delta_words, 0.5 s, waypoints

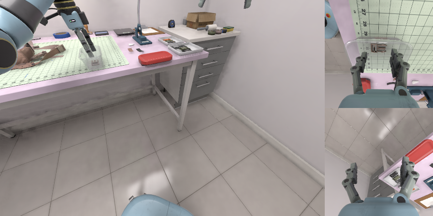R 182 23 448, -2 100 -3, -95 0 33, 104. L -330 180 533, 6 100 5, -44 -2 90, 62. Camera 235, 0 72 70, 100 0 0

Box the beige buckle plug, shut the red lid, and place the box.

R right 0 L up 27 away 1 tipaway 1 tipright 3
